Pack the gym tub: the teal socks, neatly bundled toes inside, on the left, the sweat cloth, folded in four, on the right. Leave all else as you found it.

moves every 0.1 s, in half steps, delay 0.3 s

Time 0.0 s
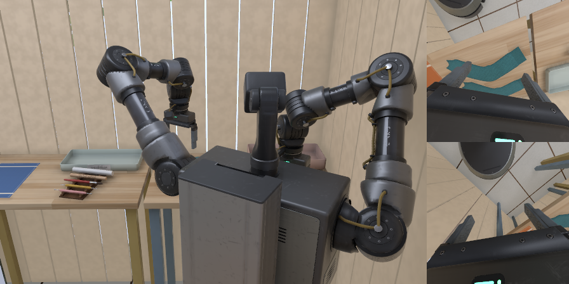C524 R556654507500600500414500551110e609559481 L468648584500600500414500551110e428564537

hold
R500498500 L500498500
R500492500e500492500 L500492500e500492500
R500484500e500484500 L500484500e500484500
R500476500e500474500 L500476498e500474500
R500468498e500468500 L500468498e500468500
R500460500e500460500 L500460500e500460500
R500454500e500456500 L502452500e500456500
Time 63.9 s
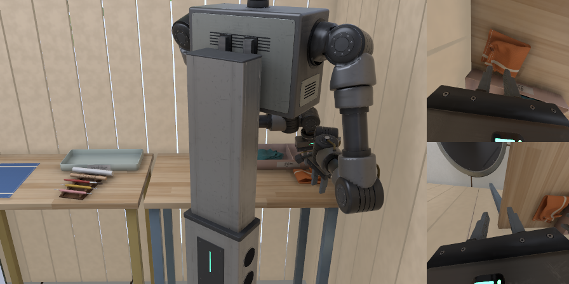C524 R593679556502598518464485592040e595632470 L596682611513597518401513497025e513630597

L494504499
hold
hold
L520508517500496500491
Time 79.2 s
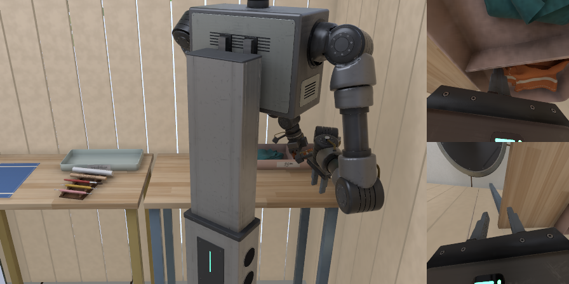C524 R593679556502598518464485592040e596632470 L598695637534594491541494591000e515613632

L512502503500488500500
L525502507500474500500
L532502509500468500500
L530502510500468500500
L531502512500468500500
L529502513500468500500
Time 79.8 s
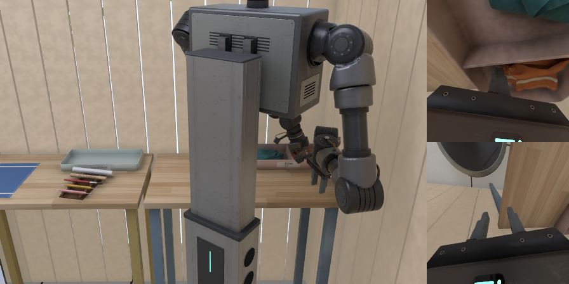C524 R593679556502598518464485592040e596632470 L600695638534594493533494594000e516614631

L529502516500468500500
L526502518500468500500
L518502511502480499500
L506502505503492500500
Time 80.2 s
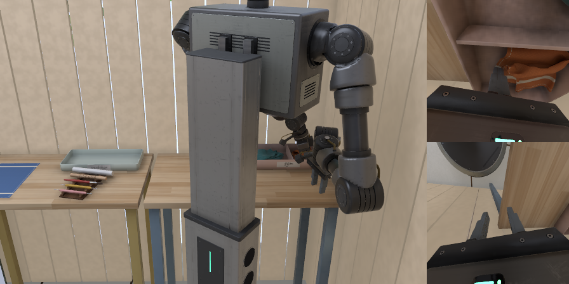C524 R593679556502598518464485592040e596632470 L606695640535594501512495599000e521614627

hold
hold
hold
hold
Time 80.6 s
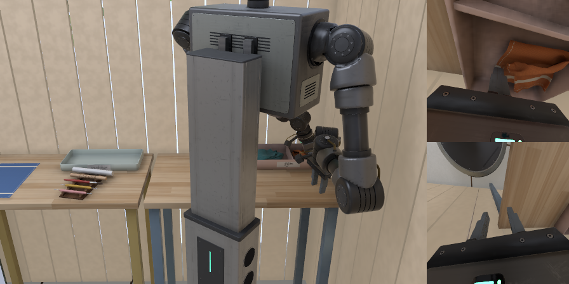C524 R593679556502598518464484592040e596632470 L610695642534594507497494600000e524613625

L498482501500502500510
L497462502500506500522
L498452511500510500500
L499456518501512502530
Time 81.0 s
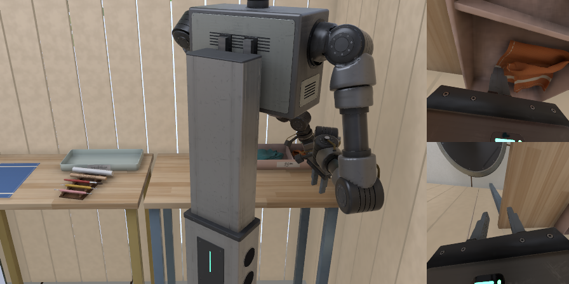C524 R593679556502598518464484592040e596632470 L610695642534594507497494600000e524614625

L501458522503514500500
L501462519503512500500
L499476513500508500500
hold
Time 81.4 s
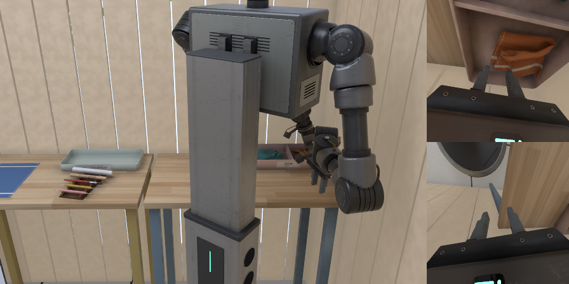C524 R593679556502598518464485592040e596632470 L609686645534594505504493600040e522612629

hold
hold
hold
L509516513503504498509
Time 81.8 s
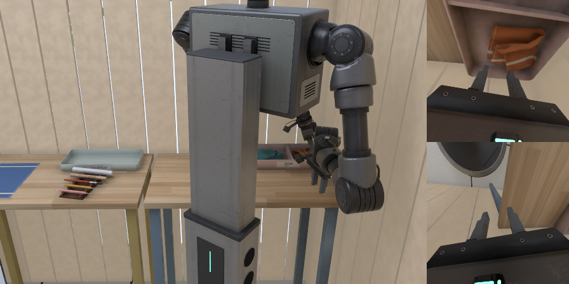C524 R593679556502598518464485592040e596632470 L609682647535594504509493599041e522610631

L517534527505506494500
L513546525501506494500
L507546512495504496500
L501544504493502500500
L500536500496502501500
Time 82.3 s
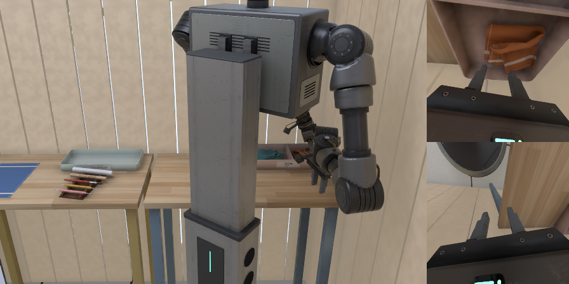C524 R593679556502598518464485592040e596632470 L611686649536593505511491599050e524609631

L500520500497500500500
L499508498499500498490
L498502497500500500490
L497502492503500500490
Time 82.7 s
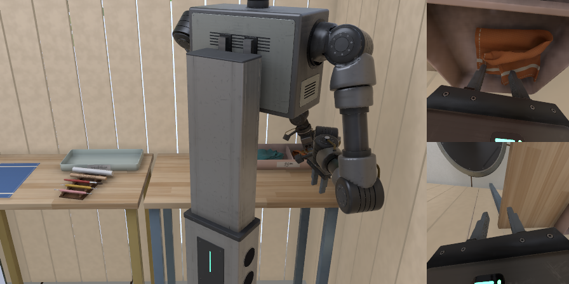C524 R593679556502598517464485592040e596632470 L612694651537593500513495599050e531605629

L497502490503500500490
L499502488503498500490
L499502488504498499490
L499502488504500499490
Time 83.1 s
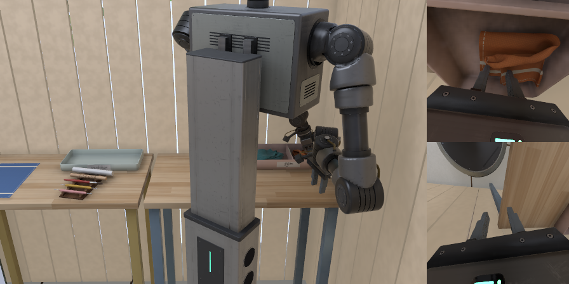C524 R593679556502598518464485592040e596632470 L612695650538593500513495599035e531606629

L497502490504500499494
L498500491507498500500
hold
hold
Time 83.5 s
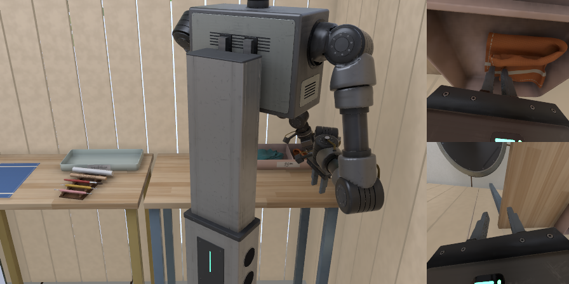C524 R593679556502598518464484592040e596632470 L611695648538592503512492599015e528609628

L500502500
hold
L500502500500500500503
L500502500500500500503
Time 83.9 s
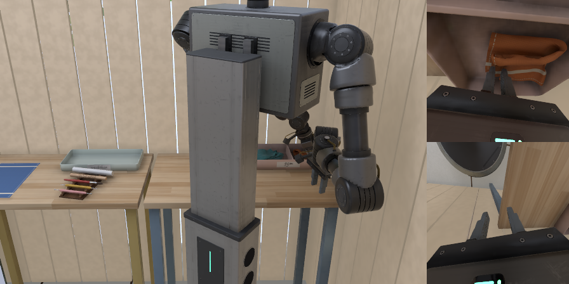C524 R593679556502598518464484592040e596632470 L611695647538592506511489599013e525611627

hold
L500502500500500500497
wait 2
L499484498500500500508
L496466495501498502510
L493452488505494506500
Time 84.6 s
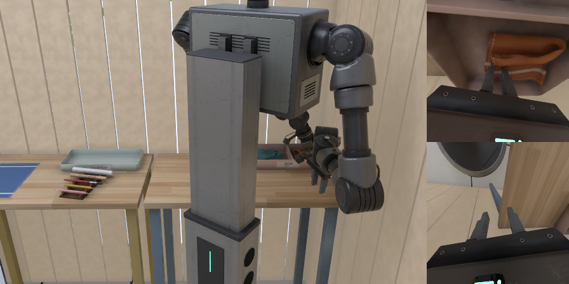C524 R593679556502598518464485592040e596632470 L611695647538592506511489599016e525611627

L487450479510488510500
L485450476511486512500e490508497
L485454476511486512500
L491468487509492508500
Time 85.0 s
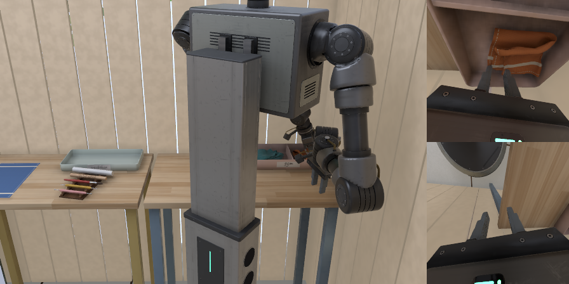C524 R593679556502598517464485592040e596632470 L610688645535593509509487599026e522612628

hold
L500500500501500502496
hold
L500500500
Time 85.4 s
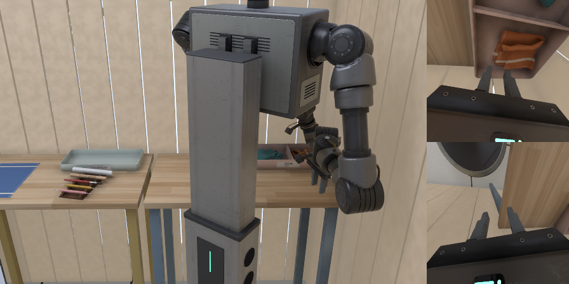C524 R593679556502598518464484592040e596633470 L608680641529594518502480598026e521614627

hold
hold
hold
L512512513494510492512
L524526529488520487522
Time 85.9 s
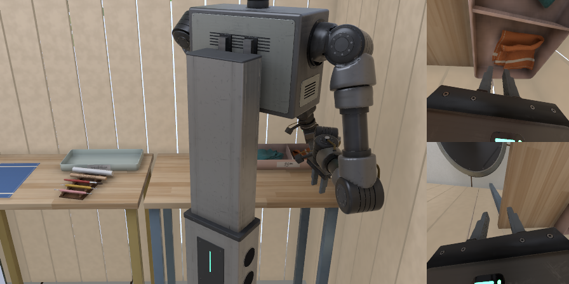C524 R593679556502598518464485592040e596633470 L608680641528594518503480598022e521614627

L527532537487524485500
L525534531487522485500
L517538520487516489500
L508542507488508497500
